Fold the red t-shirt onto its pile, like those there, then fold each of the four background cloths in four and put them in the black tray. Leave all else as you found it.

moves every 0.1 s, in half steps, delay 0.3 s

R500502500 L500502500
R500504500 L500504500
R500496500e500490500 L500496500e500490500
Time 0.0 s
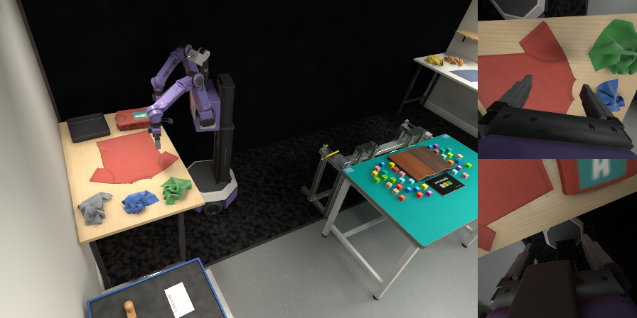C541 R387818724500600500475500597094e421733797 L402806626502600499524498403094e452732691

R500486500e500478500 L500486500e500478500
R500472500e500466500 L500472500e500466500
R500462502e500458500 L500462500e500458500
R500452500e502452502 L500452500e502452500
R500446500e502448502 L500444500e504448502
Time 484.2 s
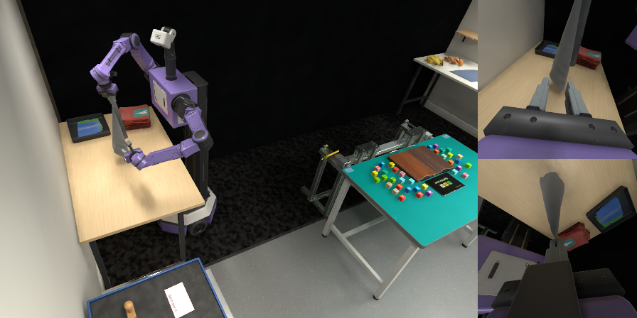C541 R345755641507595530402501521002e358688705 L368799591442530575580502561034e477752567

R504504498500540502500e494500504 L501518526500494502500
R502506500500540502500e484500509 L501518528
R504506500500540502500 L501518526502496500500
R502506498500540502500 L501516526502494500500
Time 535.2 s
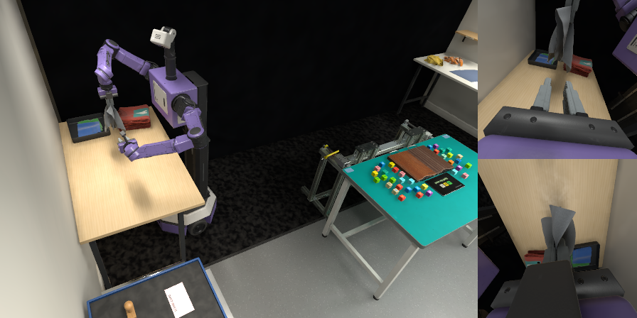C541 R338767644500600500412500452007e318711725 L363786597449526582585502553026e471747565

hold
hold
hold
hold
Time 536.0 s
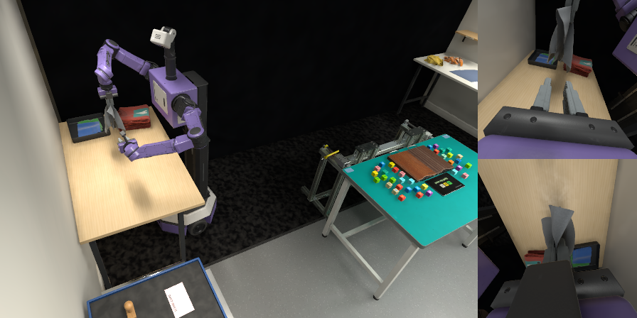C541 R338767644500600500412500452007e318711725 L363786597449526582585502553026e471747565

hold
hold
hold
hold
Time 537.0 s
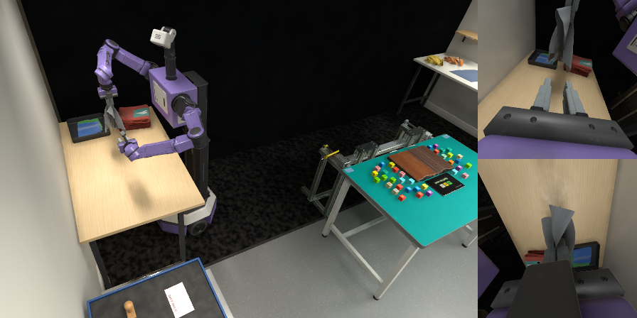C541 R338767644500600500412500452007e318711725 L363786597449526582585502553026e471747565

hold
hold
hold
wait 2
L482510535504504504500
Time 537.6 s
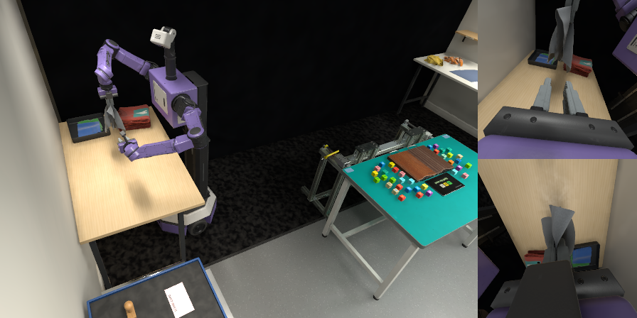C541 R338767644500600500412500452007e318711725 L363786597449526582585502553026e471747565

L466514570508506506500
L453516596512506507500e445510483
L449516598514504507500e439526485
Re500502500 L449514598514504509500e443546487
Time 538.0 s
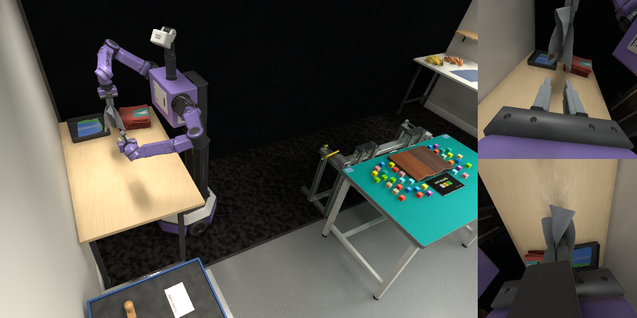C541 R338767644500600500412500452007e318711725 L360787602450524583586503551026e467746564

L453512592514504509500e446554491
L469508565e462544496
L484506533
hold
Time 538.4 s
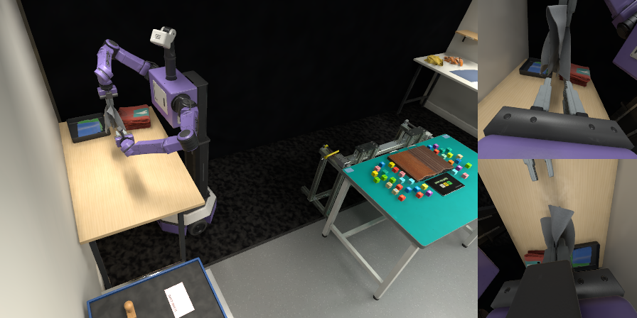C541 R338767644500600500412500452007e318711725 L351788619452515586588502548026e457752562

hold
hold
hold
hold
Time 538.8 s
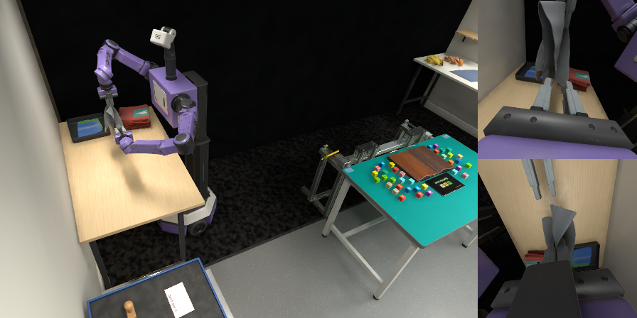C541 R338767644500600500412500452007e318711725 L349788623452513587588502548026e454755562

hold
L500508500
hold
hold
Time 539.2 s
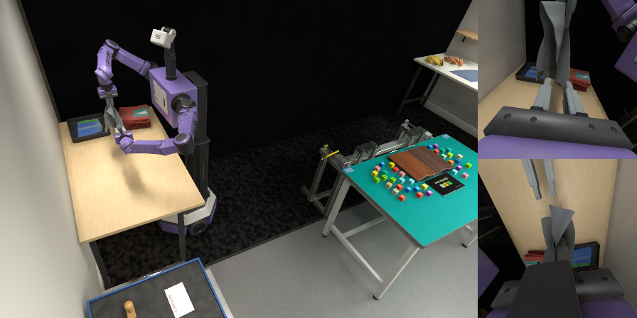C541 R338767644500600500412500452007e318711725 L349788623452513587588502548026e455755562

hold
hold
hold
hold
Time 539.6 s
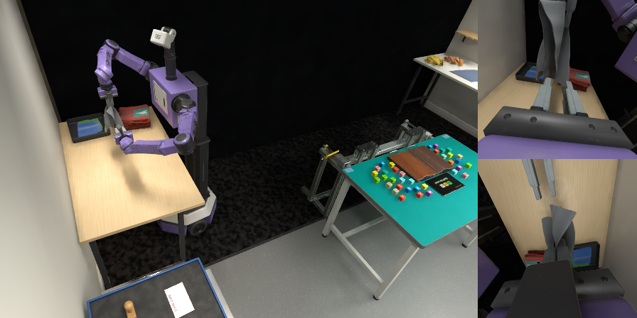C541 R338767644500600500412500452007e318711725 L349789623452513587587502548026e455755562

hold
hold
hold
L492506510
L485506519
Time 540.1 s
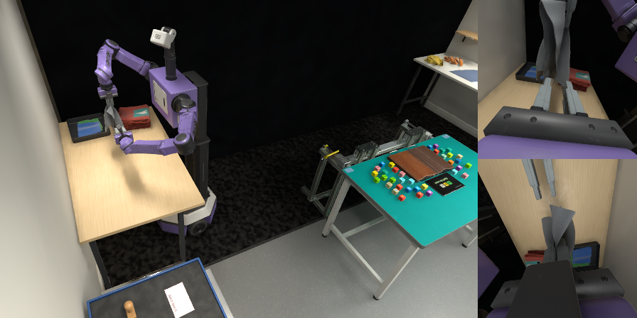C541 R338767644500600500412500452007e318711725 L349789623452513587587502548026e454755562

L481508527
L481508529
L483510529e482524501
L483510527e484526501
L489510519
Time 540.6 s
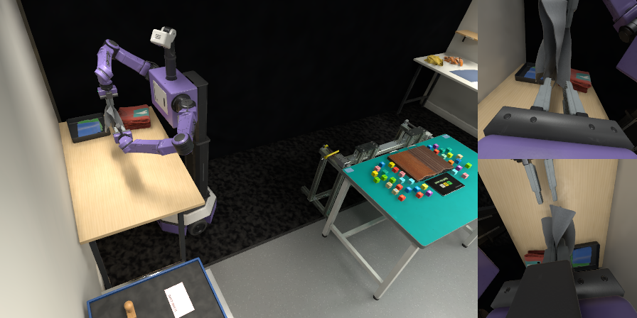C541 R338767644500600500412500452007e318711725 L347789627452513587588502548026e451756561

hold
hold
hold
hold
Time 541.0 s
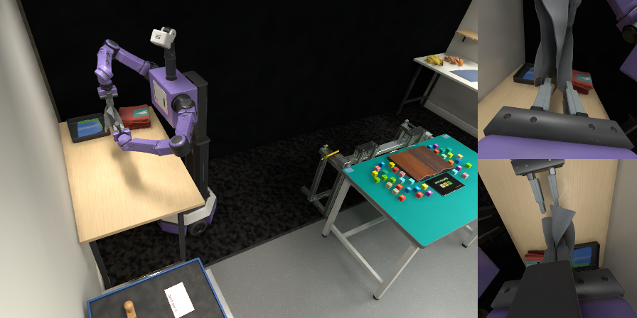C541 R338767644500600500412500452007e318711725 L344790631452513587588502548026e448759562

hold
hold
hold
hold
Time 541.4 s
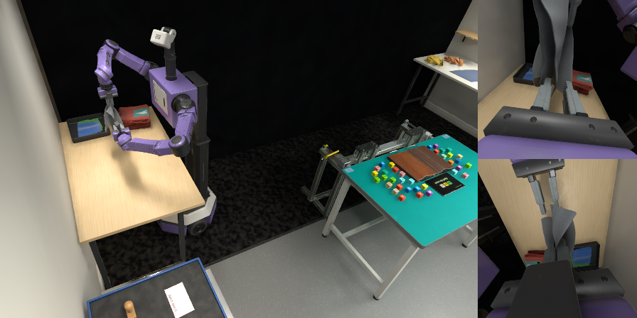C541 R338767644500600500412500452007e318711725 L344790631452513587588502548026e448759562

hold
hold
hold
hold
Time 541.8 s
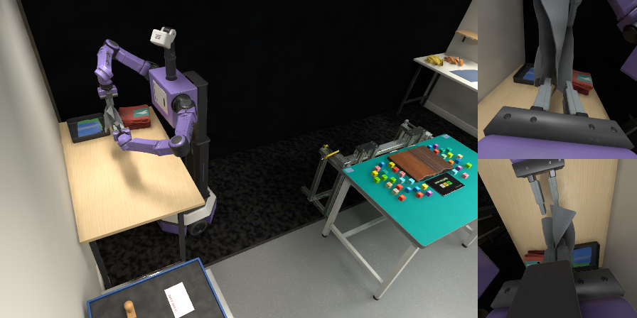C541 R338767644500600500412500452007e318711725 L344790631452513587587502548026e448759562

hold
hold
hold
hold
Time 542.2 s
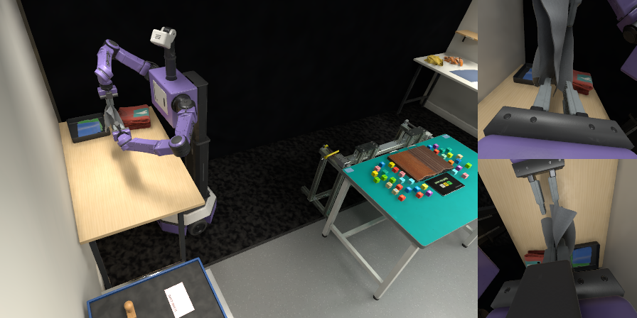C541 R338767644500600500412500452007e318711725 L344790631452513587587502548026e448759562

hold
hold
hold
hold
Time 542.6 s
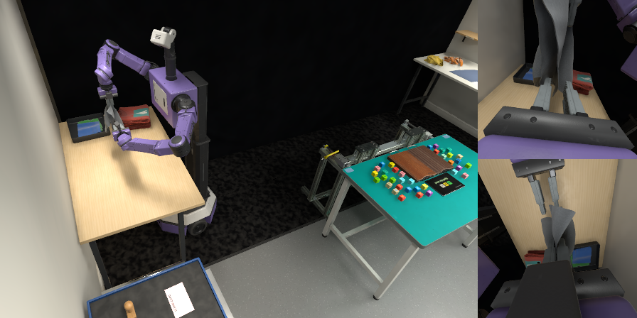C541 R338767644500600500412500452007e318711725 L344790631452513587587502548026e448759562

hold
hold
hold
hold
hold
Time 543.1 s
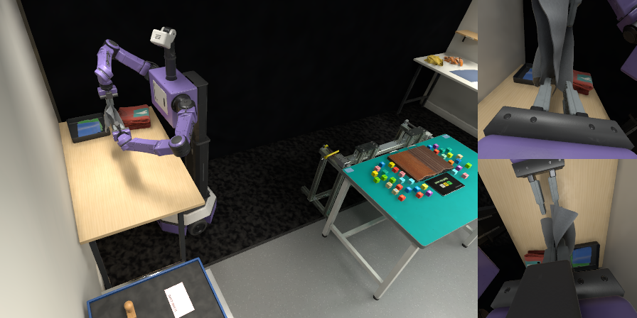C541 R338767644500600500412500452007e318711725 L344790631452513587587502548026e448759562

hold
L500506500500500500474
hold
hold
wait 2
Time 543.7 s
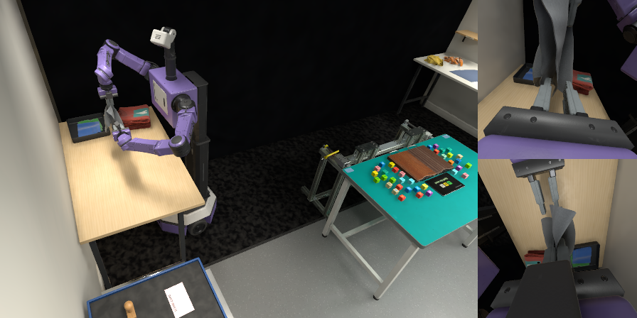C541 R338767644500600500412500452007e318711725 L344790631452513587587502548008e448759562

hold
hold
hold
hold
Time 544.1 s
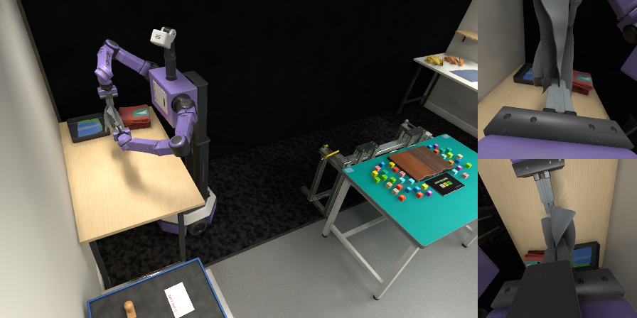C541 R338767644500600500412500452007e318711725 L344790631452513587587502548002e448759562

hold
hold
hold
hold
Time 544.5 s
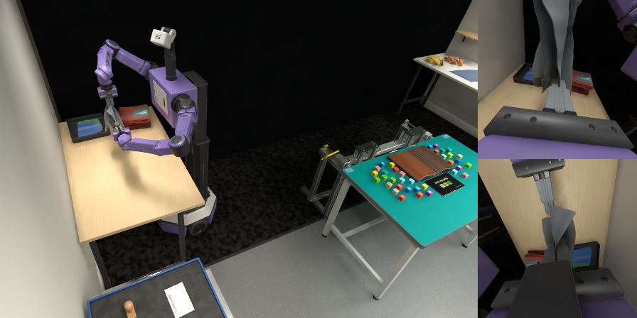C541 R338767644500600500412500452007e318711725 L344790631452513587587502548002e448759562

hold
hold
hold
hold
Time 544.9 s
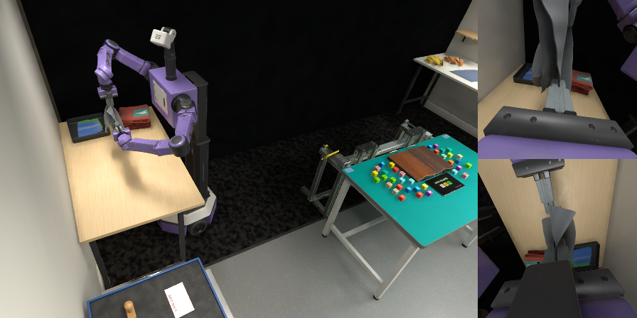C541 R338767644500600500412500452007e318711725 L344790631452513587588502548002e448759562

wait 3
L504502492494500498500
L507496484488500493500e514484499
L511488475479500487500e516468499
L513482471473502483500
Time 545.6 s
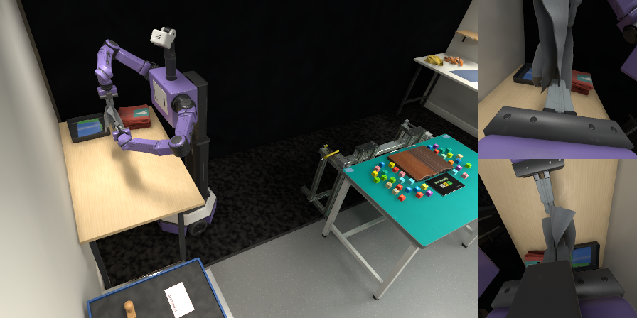C541 R338767644500600500412500452007e318711725 L344789631452514587588502548002e449759562

L513478471469502480500
L511476471467500480500
L509474474465500480500
L509472476465502480500
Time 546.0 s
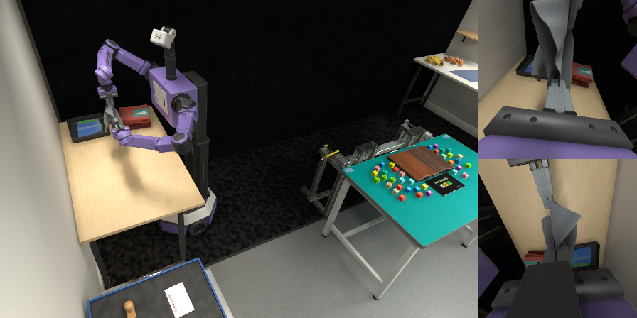C541 R338767644500600500412500452007e318711725 L346785626454530584588502548002e451752561

L507468482467502480500
L507466484469502480500
L505468488473502485500
L504474492477502487500
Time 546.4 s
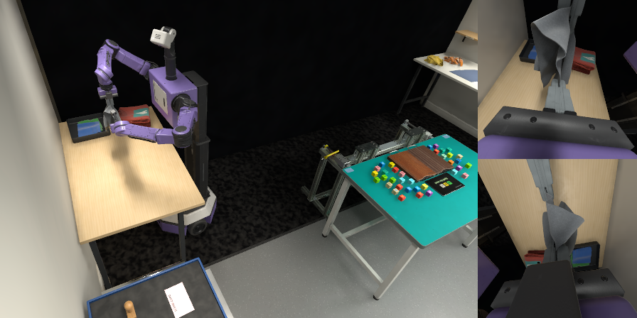C541 R338767644500600500412500452007e318711725 L348779621459552575588501547002e451742562

L502486494
hold
hold
hold
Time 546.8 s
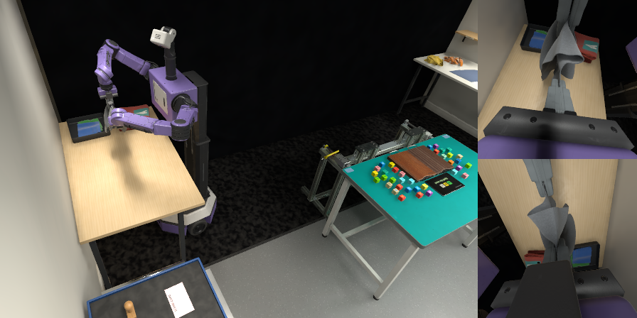C541 R338767644500600500412500452007e318711725 L349773620465565567589501546002e449734563

hold
R498504500496500498534 L504498494494500498500
R498504500492502496500 L509488488488500493500
R496504500486504491500 L513476479481500489500
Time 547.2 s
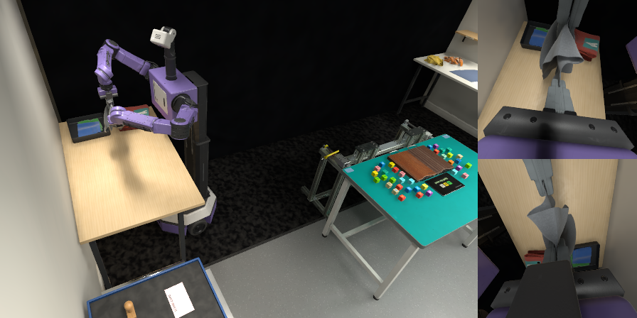C541 R338767644500600500412500452007e318711725 L349773619465566567589501546002e449734563

R496506498481506489500 L517466475475502485500
R494506498475506487500 L520458467469502482500
R494504496471506485500 L522454463465502480500
R492504498469506482500e475546557 L524454461465502480500
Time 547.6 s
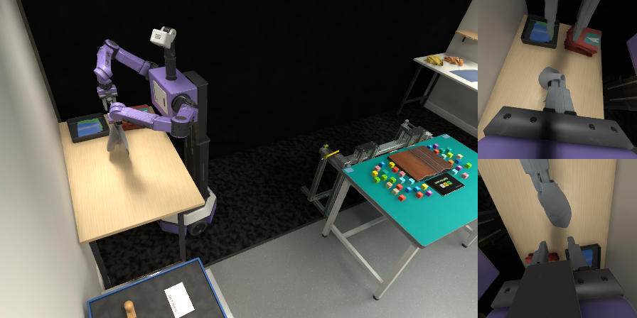C541 R338767643504600493411500454041e316713729 L351768616469574560589501545002e449729564

R492504498467506482500 L526456463465502480500
R492506498467504482500 L524462463467502480500
R494506498467502482500 L522466463467502482500
R498510498467502482500 L522472461469500482500
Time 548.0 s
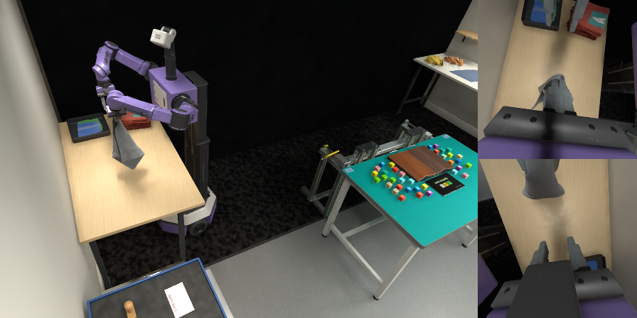C541 R337767642513596474410501457041e312720738 L355758610478587544590500544002e448720568

R498514496467502482500 L522476461471500483500
R500520492465502482500 L522478463473500483500
R500526490465500482500 L520478463473500485500
R503534488465500484500e496566546 L520478465473500485500
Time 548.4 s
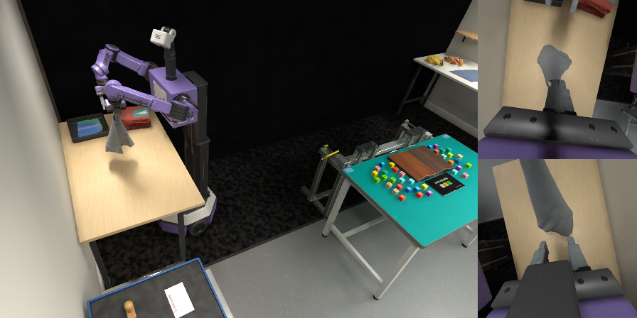C541 R336767641522587455409501458041e310728749 L358752603488596526590499544002e447712572

R505540486465502484500e500562542 L522480465473500485500
R507546482463502482500e502560538 L522484467475502485500
R509550482463502480500e504562536 L520486465475502487500
R509554480463502480500 L520488467477500487500
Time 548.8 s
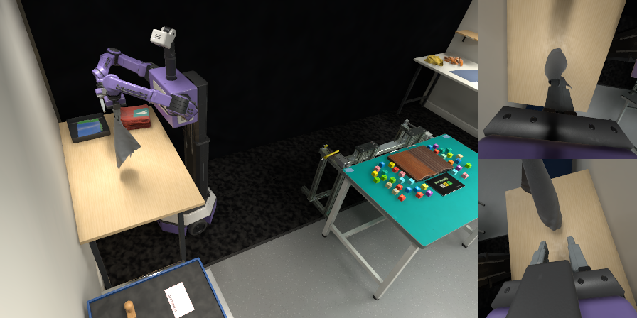C541 R337771638530573438409501458041e309739757 L362747597496599510589498545002e446706577

R511558481463502482500 L520490467479500489500
R511556481465504484500 L519494471481500489500
R511554483469502486500 L517496473484500491500
R509546484475502489500 L513502479486500493500
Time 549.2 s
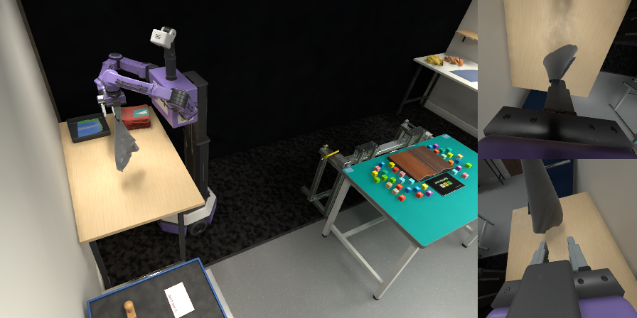C541 R339779635536553423409502459041e310749762 L365743592504600496589498545002e446701581

R505538488480502491500 L509504484490500496500
R502526492488502493500 L504506490
hold
hold
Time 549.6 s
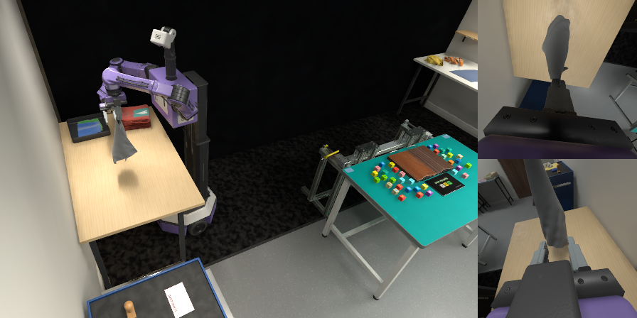C541 R340786631538537415409502459041e311758763 L367742588508599488589498545002e446699583

hold
hold
hold
hold
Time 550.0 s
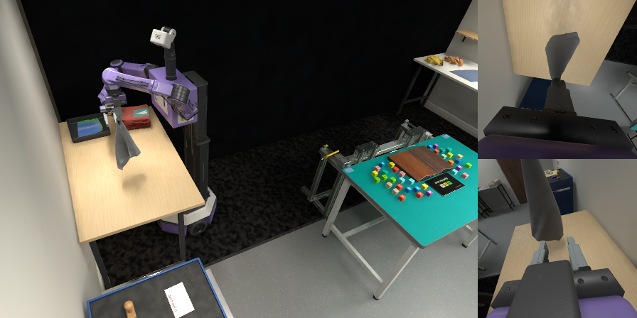C541 R340787631538534414408502460041e311760763 L368742587509599487589498545002e446699584

hold
hold
hold
hold
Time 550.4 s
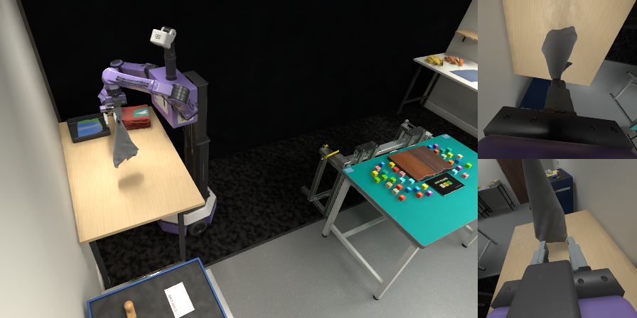C541 R340787631538534414408502460041e311760763 L367742587509599487589498545002e446699584

hold
hold
hold
hold
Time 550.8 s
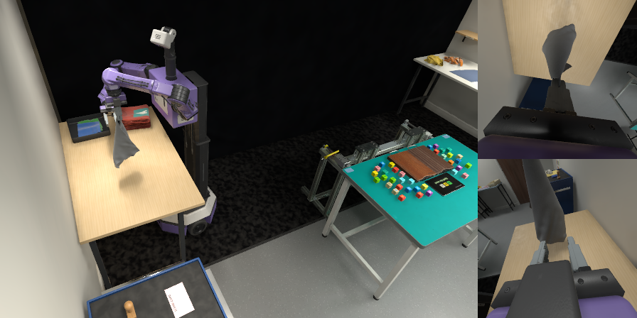C541 R340787631538534414408502460041e311760763 L368742587509599487589498545002e446699584

hold
hold
hold
hold
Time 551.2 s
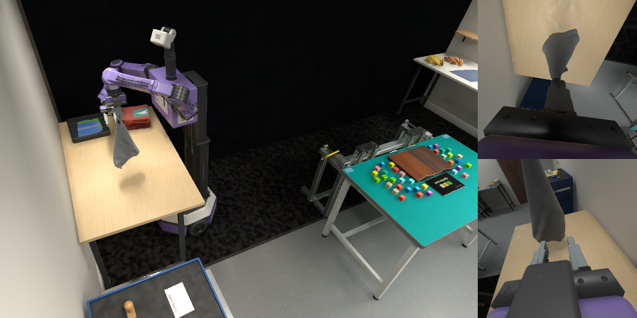C541 R340787631538534414408502460041e311760763 L368742587509599487589498545002e446699584

hold
hold
hold
hold
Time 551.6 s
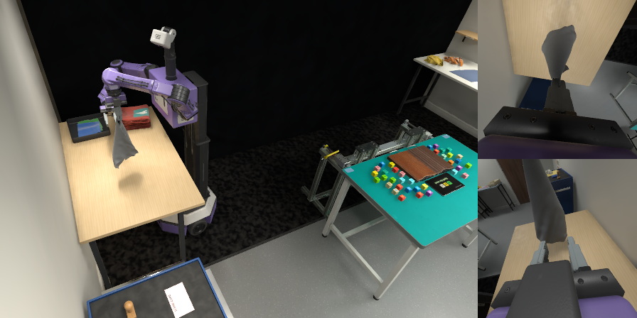C541 R340787631538534414408502460041e311760763 L368742587509599487589498545002e446699584

hold
hold
hold
hold
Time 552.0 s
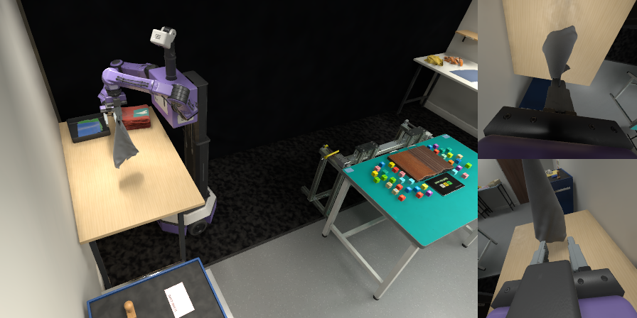C541 R340787631538534414408502460041e311760763 L368742587509599487589498545002e446699584

hold
hold
hold
hold
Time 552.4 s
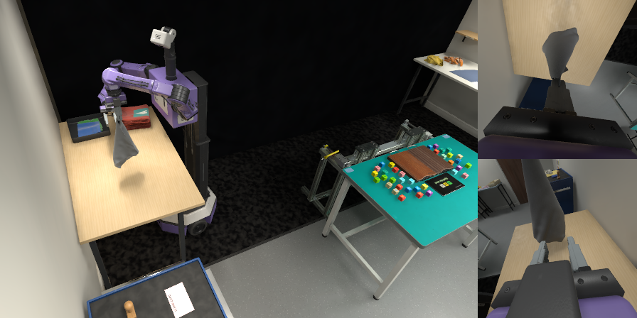C541 R340787631538534414408502460041e311760763 L368742587509599487589498545002e446699584

hold
hold
hold
hold
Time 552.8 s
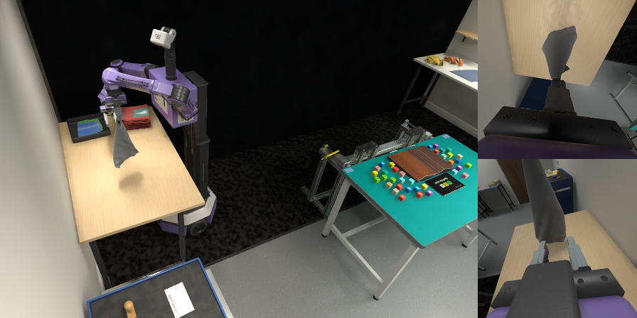C541 R340787631538534414408502460041e311760763 L368742587509599487589498545002e446699584

hold
hold
hold
hold
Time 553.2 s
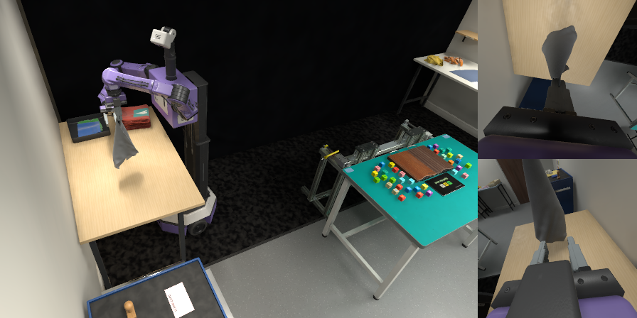C541 R340787631538534414408502460041e311760763 L368742587509599487589498545002e446699584

hold
hold
hold
hold
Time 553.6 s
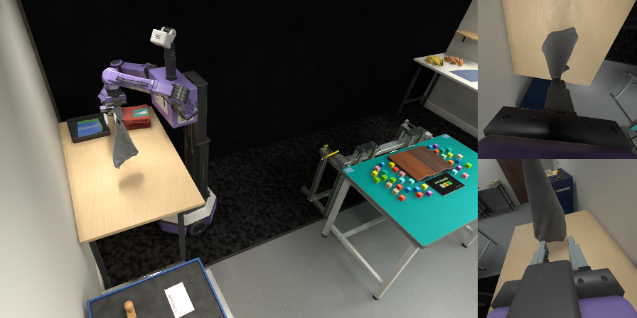C541 R340787631538534414408502460041e311760763 L368742587509599487589498545002e446699584

hold
hold
hold
hold
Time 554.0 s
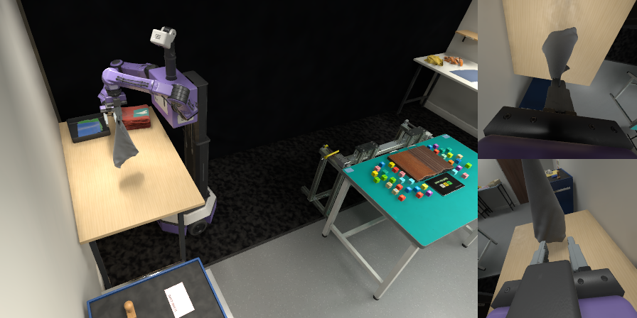C541 R340787631538534414408502460041e311760763 L368742587509599487589498545002e446699584

hold
hold
hold
hold
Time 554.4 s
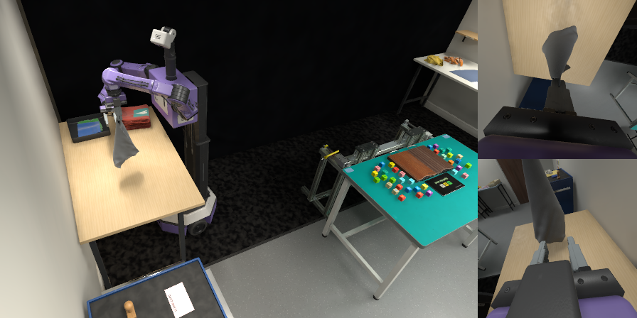C541 R340787631538534414408502460041e311760763 L368742587509599487589498545002e446699584

hold
hold
hold
hold
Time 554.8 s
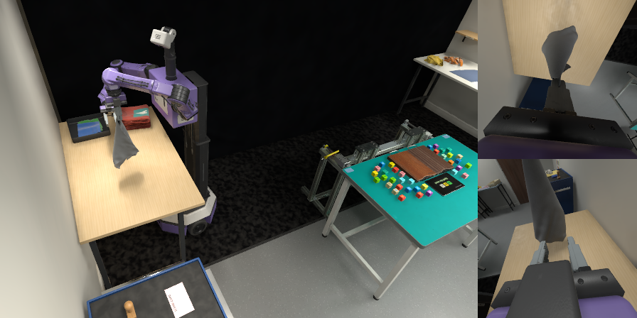C541 R340787631538534414408502460041e311760763 L368742587509599487589498545002e446699584

hold
hold
hold
hold
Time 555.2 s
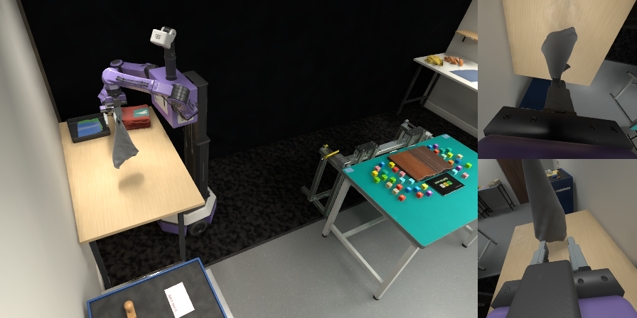C541 R340787631538534414408502460041e311760763 L368742587509599487589498545002e446699584

hold
hold
hold
hold
hold
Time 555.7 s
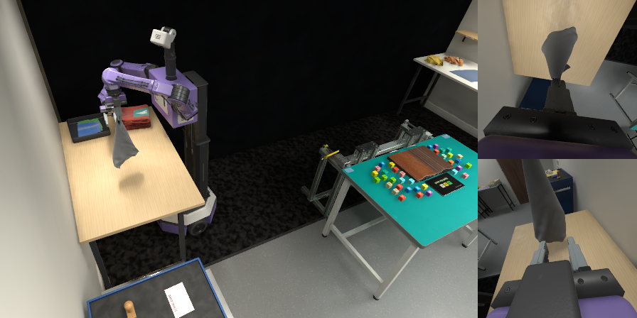C541 R340787631538534414408502460041e311760763 L368742587509599487589498545002e446699584

hold
R502506498 L498506500500494500500
L498506498500488498500
R504506496 L496506498500480498500
R506508496 L494506498500474500500
R508508494 L492506498502466500500
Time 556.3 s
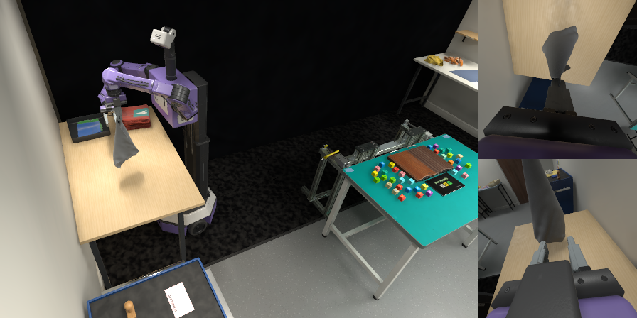C541 R340787631538534414408502460041e311760763 L367742587509599487588498547002e446699584

R508508494 L492506496502462500500
R508508492500502500500 L490506496502460500500
R508510492 L490506496500458500500
R510510493 L490506498500458500500
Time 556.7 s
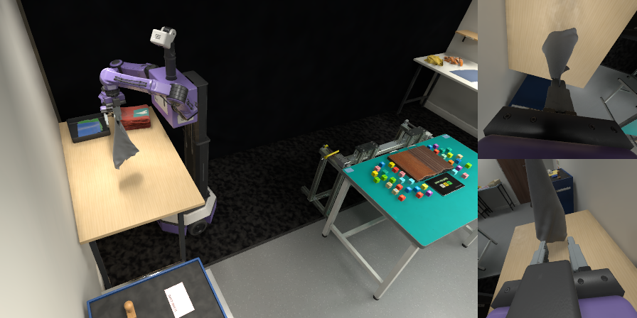C541 R341787630538534414408502460041e311759762 L367742587512599489579497561002e443698584

R510508493 L490506498500458500500
R508506492 L488506495500458500500
R508508492 L488506495500460500500
R506508492 L488506495498460500500
